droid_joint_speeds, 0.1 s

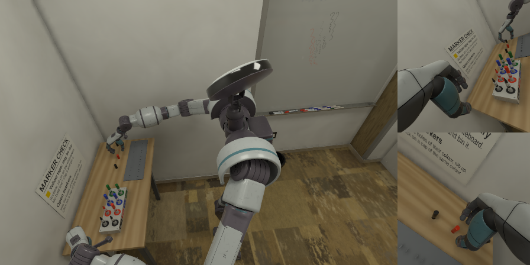R joints 48 47 -42 77 51 -53 11, 793 -411 889, 0 0 -100, 99 13 0, 45, tips 22 25 154, 34 91 155, 9 90 155. L joints 42 50 -28 95 78 -54 -25, 742 295 1048, 24 -18 -95, -69 66 -30, 40, tips 21 -28 153, 34 -88 154, 9 -88 154. Torso joints 567. Base. Camera 189 689 2056, -1 -72 -69, -100 6 -5

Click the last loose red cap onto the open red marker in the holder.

[0.05, -0.20, -0.05, -0.31, -0.05, 0.12, -0.12, 0.68, -0.001, 0.073, 0.000, 0.008, -0.031, 0.000, 0.000, -0.041, 0.000, 0.01, -0.01, 0.00, -0.02, 0.00, 0.00, -0.01, 0.66, 0.000, 0.000, 0.000, 0.000, 0.000, 0.000, 0.000, 0.000, 0.000, 0.000, 0.000, 0.000, 0.00]
